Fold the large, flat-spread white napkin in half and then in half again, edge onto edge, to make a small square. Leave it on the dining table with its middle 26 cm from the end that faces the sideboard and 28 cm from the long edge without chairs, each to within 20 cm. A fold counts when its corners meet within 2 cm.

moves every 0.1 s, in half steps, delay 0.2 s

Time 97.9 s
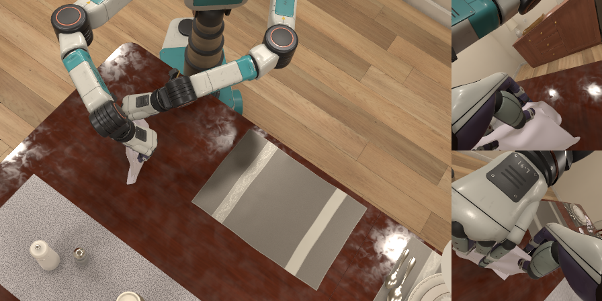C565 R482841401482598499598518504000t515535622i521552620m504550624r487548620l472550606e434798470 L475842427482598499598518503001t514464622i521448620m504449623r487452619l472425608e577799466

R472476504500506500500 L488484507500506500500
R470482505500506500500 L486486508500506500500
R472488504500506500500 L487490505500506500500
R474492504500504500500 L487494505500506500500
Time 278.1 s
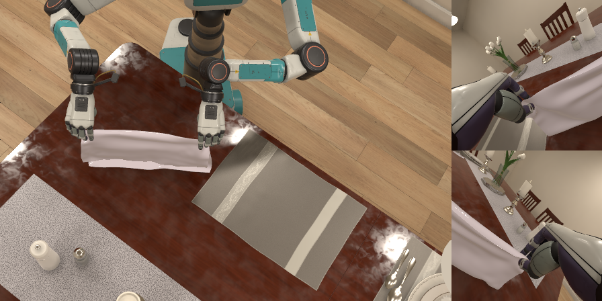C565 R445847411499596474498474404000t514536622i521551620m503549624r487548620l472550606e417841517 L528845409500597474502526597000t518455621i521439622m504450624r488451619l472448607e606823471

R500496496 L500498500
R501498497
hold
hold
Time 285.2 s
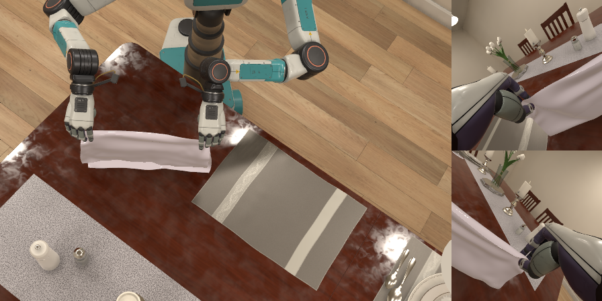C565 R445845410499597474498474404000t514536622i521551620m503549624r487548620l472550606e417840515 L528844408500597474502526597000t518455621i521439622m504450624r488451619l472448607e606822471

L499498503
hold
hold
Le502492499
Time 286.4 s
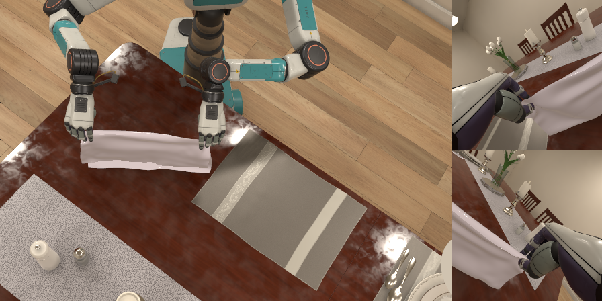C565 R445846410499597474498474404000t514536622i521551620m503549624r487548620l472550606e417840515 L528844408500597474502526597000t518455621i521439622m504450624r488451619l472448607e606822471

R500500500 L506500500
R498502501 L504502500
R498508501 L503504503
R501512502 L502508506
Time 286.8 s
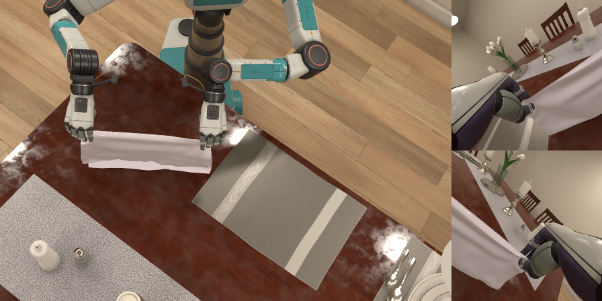C565 R445846409499597474498474404000t514536622i521551620m503549624r487548620l472550606e417840515 L529844408500597474502526597000t518455621i521439622m504450624r488451619l472448607e607822471

R500516506498500501500 L503512507498500501500
R500518511494500500500 L502518510494500500500
R499524515492500501500 L500524517491500499500
R500530522489500500500 L501532525489500500500
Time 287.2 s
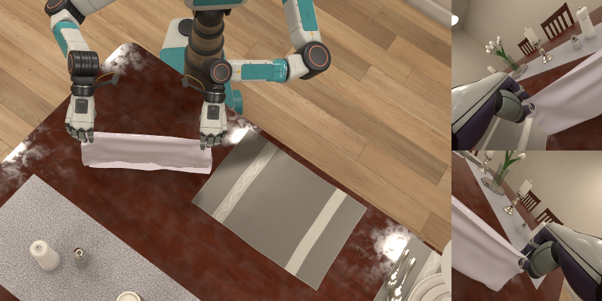C565 R445849410499596473498473404000t514536622i521551620m503549624r487548620l472550606e417841517 L529847409499596473502527596000t518455621i521439622m504450624r488451619l472448607e608823471

R500536528487500501500 L501538532487500501500
R500540534487500501500 L502542538485500501500
R500542539485500501500 L502544544485500501500e515532518
R501542542483500500500 L502546549485500499500e514532518
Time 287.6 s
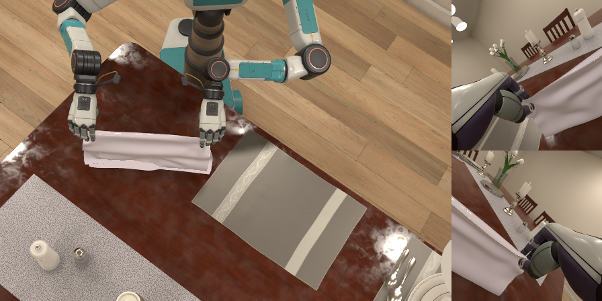C565 R445856415499593464499464407000t514536622i521551620m503549624r487548620l472550606e421849526 L529854415499593464502536593000t518454621i521439622m504450624r488451619l472448607e610829474

R500540545485500499500 L502546551485500499500e510536520
R499540548485500501500 L501544553485500501500e507536523
R501540547485500501500 L501542553487498501500e504536522
R503538546487500501500 L503542552487498501500e502534523
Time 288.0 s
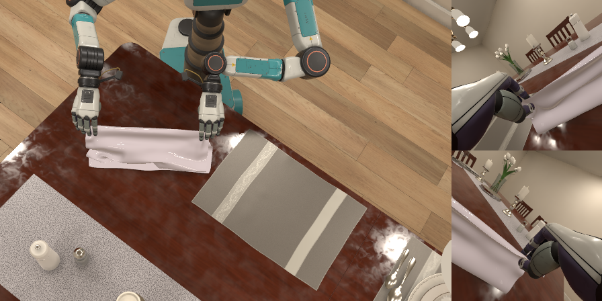C565 R445865425499589454498454411000t514536622i521551620m503549624r487548620l472550606e428859542 L529864426499589454502546589000t518454621i521439622m504450624r488451619l472448607e613837479

R503538546489500500500 L503542552489500500500
R503534546491498499500 L503538552491500499500
R500530545494498500500 L502534549493500498500
R499526541496500500500 L499526543496500500500
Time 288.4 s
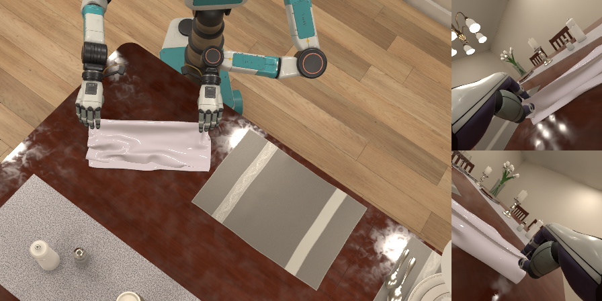C565 R445874435499584445499445416000t514536622i521551620m503549624r487548620l472550606e437862559 L530873437499584446501554584000t518454621i521439622m504450624r488451619l472448607e614845484

R498520535 L498520535498500501500e497514510
R499512524498500501500 L500514523498500501500
R500506511 L500506511
hold
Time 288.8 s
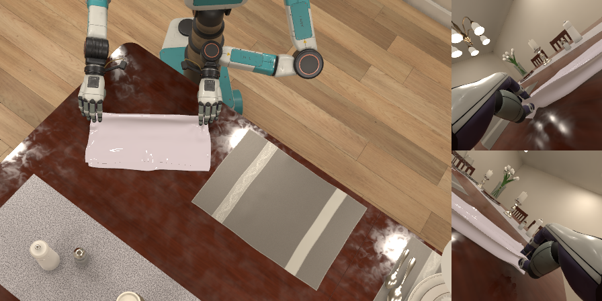C565 R445879443499582443499443418000t514536622i521551620m503549624r487548620l472550606e441860570 L530879445499582443501557582000t518454621i521439622m504450624r488451619l472448607e614850488

hold
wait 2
R500490494502500499500 L502490493502500499500
R499480487506500500500 L501478487506500500500
R499470481508500499500 L500468478508500499500
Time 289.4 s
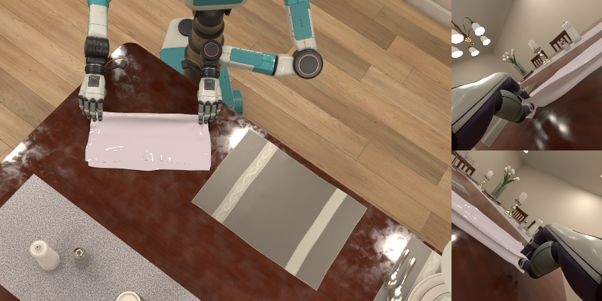C565 R445879443499582443499443418000t514536622i521551620m503549624r487548620l472550606e441860572 L530879446499582443501557582000t518454621i521439622m504450624r488451619l472448607e614851488

R499462475508500499500 L499462470508500499500
R499458468511500500500 L499456464511500500500e500468477
R500456466513500499500 L500454461513500499500e499464475
R499456464513500499500 L499454458513500499500e498466477
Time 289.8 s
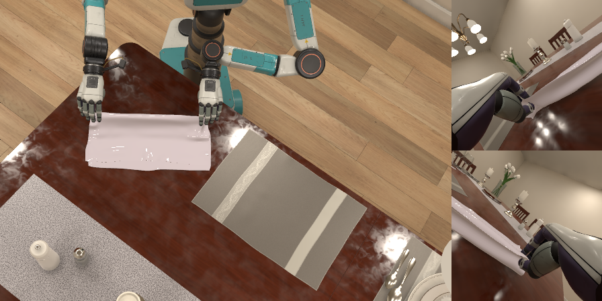C565 R445873439499585447499447415000t514536622i521551620m503549624r487548620l472550606e437860565 L530873442499585447502553585000t518454621i521439622m504450624r488451619l472448607e614847485

R498456462511500500500 L499456458511500500500e497468480
R500460461511500500500 L500456455511500500500e497468480
R500462461511500500500 L500458455511500500500e495470481
R499462460511500500500 L501460452511500500500e493470481
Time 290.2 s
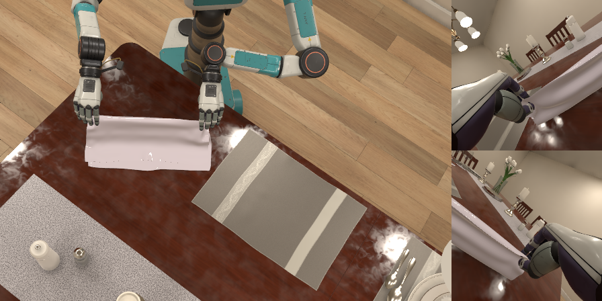C565 R445864432500589455499455411000t514536622i521551620m503549624r487548620l472550606e428857551 L529864433499589455502545589000t518454621i521439622m504450624r488451619l472448607e613839480

R499462458511500500500 L499460453511500500500e491468482
R499464458511500500500 L499462453511500500500e489468483
R499466458511500500500 L500464451511500500500
R499470460511500500500 L500468455509500501500
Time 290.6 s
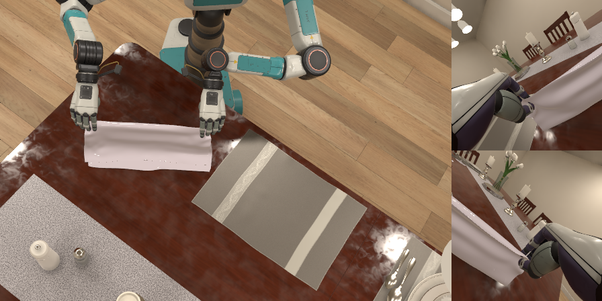C565 R445856422499593463499463407000t514536622i521551620m503549624r487548620l472550606e420850536 L529855422499593464502536593000t518454621i521439622m504450624r488451619l472448607e611832476

R499474464509500501500 L500472461509500501500
R500480472506500500500 L500478468506500500500
R500484477504500499500 L501482474504500500500
R498488484502500499500 L499488481
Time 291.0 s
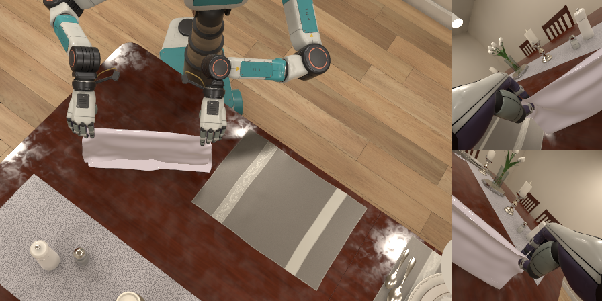C565 R445850415499595470499470405000t514536622i521551620m503550624r487548620l472550606e415840522 L529849414499596470502530595000t518454621i521439622m504450624r488451619l472448607e609827473

R498490490503500501500 L501490485502500499500
R500494494 L502494493
hold
hold
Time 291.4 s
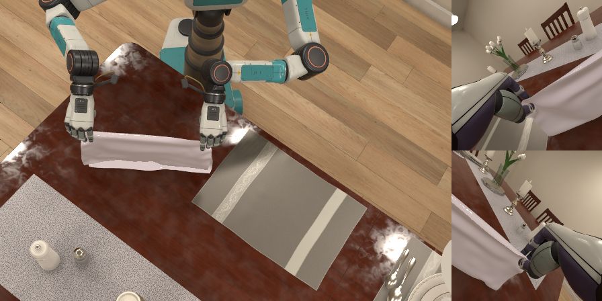C565 R445847410499597474499474403000t514536622i521551620m503550624r487548620l472550606e414835517 L529845408499597474502526597000t518454621i521439622m504450624r488451619l472448607e607824471

hold
hold
hold
hold
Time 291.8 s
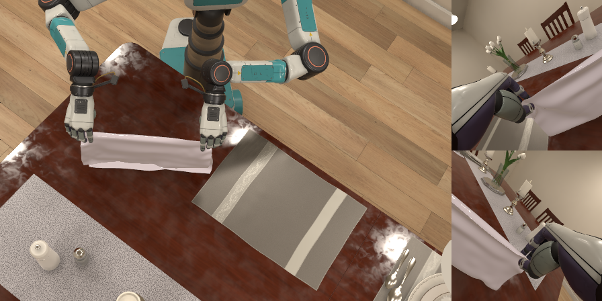C565 R445847409499597474499474403000t514536622i521551620m503550624r487548620l472550606e414835516 L529845408500597474502526597000t518454621i521439622m504450624r488451619l472448607e606824471

hold
hold
hold
hold
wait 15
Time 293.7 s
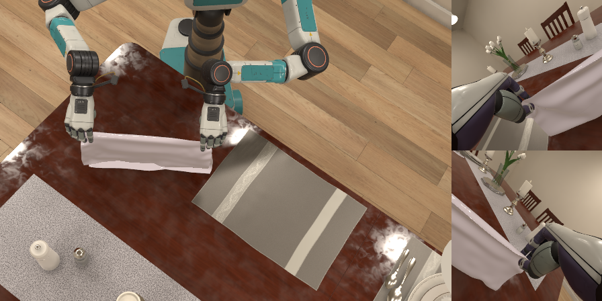C565 R445847409499597474499474403000t514536622i521551620m503550624r487548620l472550606e414835516 L529845408500597474502526597000t518454621i521439622m504450624r488451619l472448607e607824471

hold
hold
hold
hold
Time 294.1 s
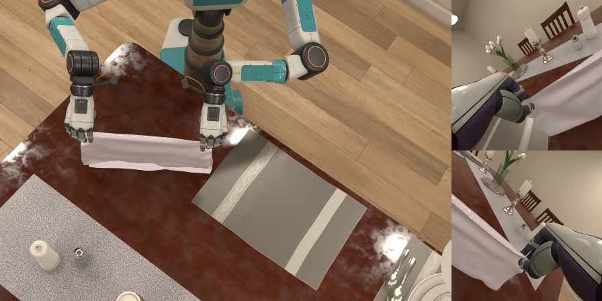C565 R445847409499597474499474403000t514536622i521551620m503550624r487548620l472550606e414835516 L529845408500597474502526597000t518454621i521439622m504450624r488451619l472448607e606824471

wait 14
R499504503 L501504502
R499510503 L501508502
R501512504497500499500 L500512504498500501500
R501514508496500500500 L501516508496500500500
R501520515494500500500 L501520515492500501500e511512506
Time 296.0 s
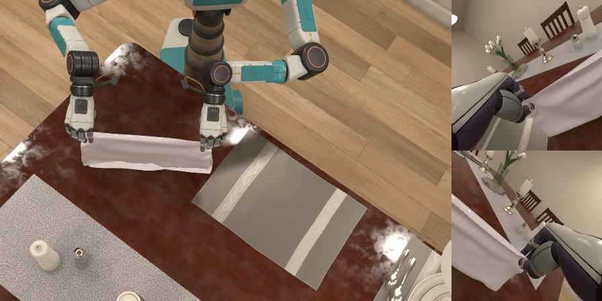C565 R445848410499597474499474403000t514536622i521551620m503550624r487548620l472550606e414836517 L529846408500597474502526597000t518454621i521439622m504450624r488451619l472448607e607825472

R500526517489500500500 L502526521490500502500
R500532523487500501500 L502534527489500500500
R501534530487500501500 L500536532487500499500
R500538532487500499500 L501540536485500499500
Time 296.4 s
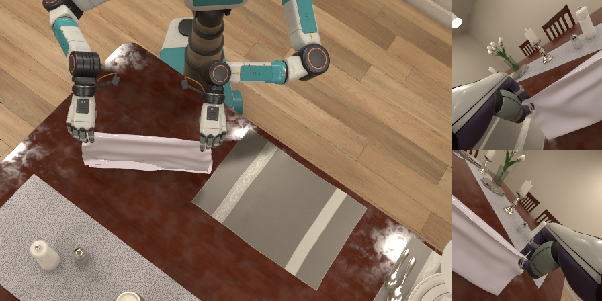C565 R445853412499595469499469405000t514536622i521551620m503550624r487548620l472550606e416842522 L529851410499595469502531595000t518454621i521439622m504450624r488451619l472448607e609828473

R498542535485500499500 L500544539485500501500
R500540539485500501500 L499542543485500501500e512532519
R500536539485500501500 L502540544485500499500e512528519
R500536539487500501500 L502540544487500501500e508530521
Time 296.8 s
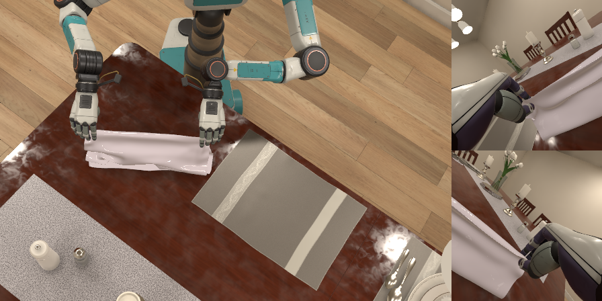C565 R445860417500592460499460408000t514536622i521551620m503550624r487548620l472550606e422852536 L529859417499592460502540592000t518454621i521439622m504450624r488451619l472448607e611836478

R502536540487500501500 L501540547487500501500e506532521
R502536540487500501500 L503538548489500500500
R501534540489500500500 L503536546491500499500
R500530539491500499500 L501532542491500499500
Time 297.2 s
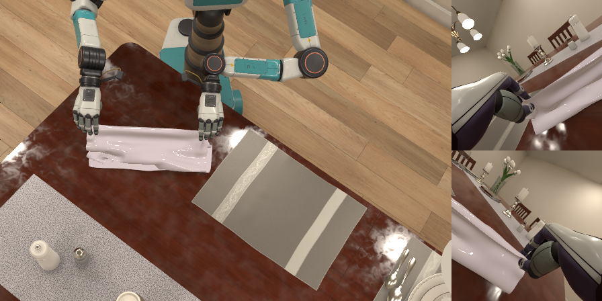C565 R445869427499586449499449414000t514536622i521551620m503550624r487548620l472550606e430859550 L529869427499586449502551586000t518454621i521439622m504450624r488451619l472448607e613842482

R500526534 L501528536494500500500
R500522528497500499500 L501524530496500501500e501514513
R500518523498500501500 L501518525
R501514519498500501500 L501512519
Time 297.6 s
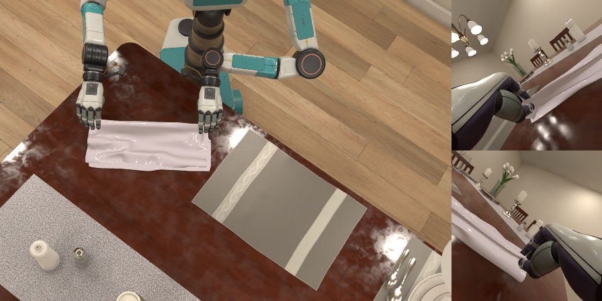C565 R445876435499583444499444417000t514536622i521551620m503550624r487548620l472550606e436860562 L530876437499583444502556583000t518454621i521439622m504450624r488451619l472448607e614849487

R501508513 L501510513499498498500
R498504507 L500504506
L501500502500500500500
R500500500
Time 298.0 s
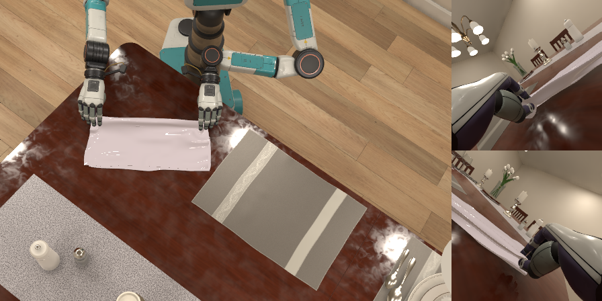C565 R445879439499582443499443418000t514536622i521551620m503550624r487548620l472550606e438860567 L530879441499582443501557582000t518454621i521439622m504450624r488451619l472448607e614851488

hold
L500500500
hold
hold
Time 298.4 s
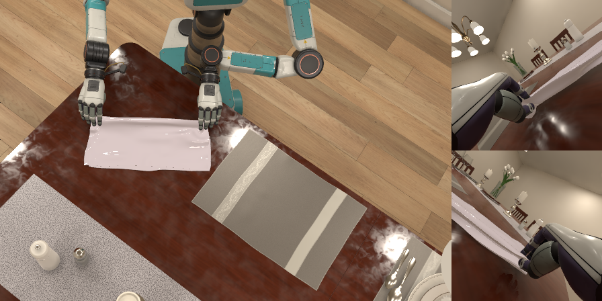C565 R445879439499582443499443418000t514536622i521551620m503550624r487548620l472550606e438860568 L530879441499582443501557582000t518454621i521439622m504450624r488451619l472448607e614851489

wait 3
R500492496504500500500 L500492500504500500500
R500484489508500499500 L500484496508500499500
R499474481515500499500 L501474485515500499500
R499468475521500498500 L500468477519500499500
R499464468523500500500 L499464470523500500500e499468475
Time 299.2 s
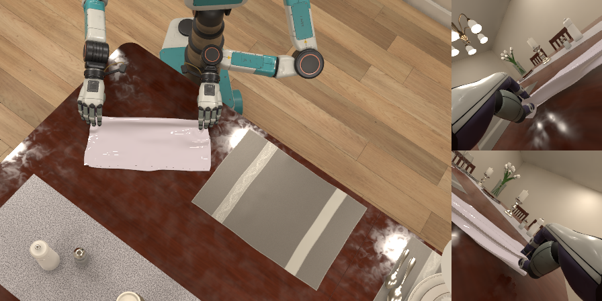C565 R445878439499583445499445417000t514536622i521551620m503550624r487548620l472550606e436859565 L530878441499583445501555583000t518454621i521439622m504450624r488451619l472448607e614850488

R499460464526500501500 L500460466526500501500e496462472
R500460461528500500500 L500460461528500500500
R501462463528500500500 L500462461527500498500
R499466468525500499500 L500466468525500499500
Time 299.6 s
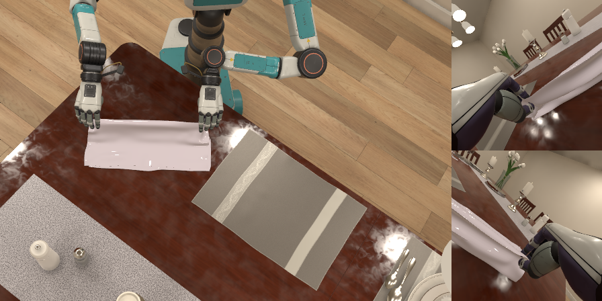C565 R445871432499592461498461408000t514536622i521551620m503550624r487548620l472550606e425854551 L530871435499592461501539592000t518454621i521439622m504450624r488451619l472448607e613844483

R500474477522500500500 L500474477522500500500
R499482487517500500500 L499484487517500500500
R500492494513500499500 L502494493513500501500
R501504502508500499500 L503504503509500501500
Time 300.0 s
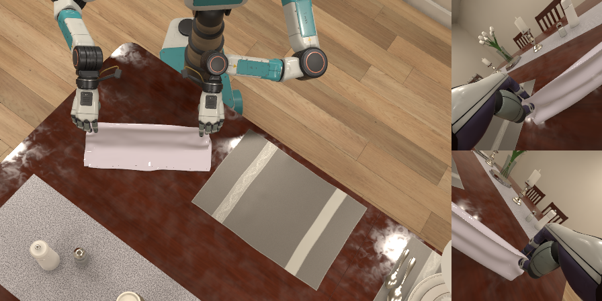C565 R445864426499598480498480402000t514536622i521551620m503550624r487548620l472550606e416843534 L529864428500598480502520598000t518454621i521439622m504450624r488451619l472448607e610838478

R501512513 L503512514502500499500
R502520521496498501500 L502518523496500500500
R502524527492498501500 L500524528491500499500e511514511
R499526530487500501500 L501528530487500501500e511516513
